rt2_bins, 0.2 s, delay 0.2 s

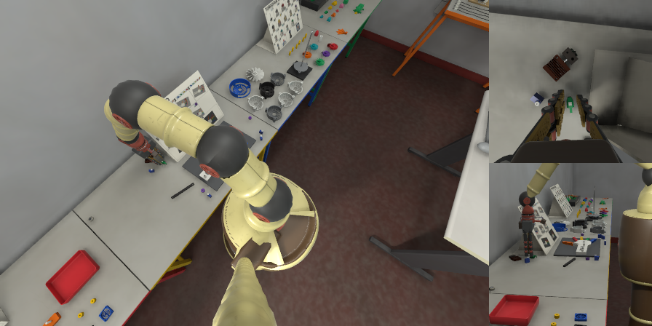R 662 110 38, 1 -7 -100, 16 -98 7, 26. Camera 18 147 973, 26 -32 -91, -77 -64 1

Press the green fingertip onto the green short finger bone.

0 128 128 126 128 128 128 204
